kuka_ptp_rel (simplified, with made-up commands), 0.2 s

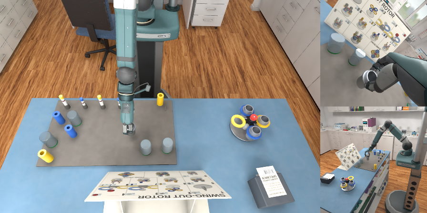R joints 6 42 109 -8 0, 632 -41 111, 0 0 -100, 100 -10 0, 34, tips 16 22 124, 22 70 125, 4 72 125. Torso joints 748. Base. Camera 1039 51 862, -56 5 -83, 2 100 4

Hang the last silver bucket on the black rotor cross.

PTP_REL {A1 -1.63, A2 -1.83, A3 0.81, A4 1.01, A5 -0.10}
GRIP(18.9)
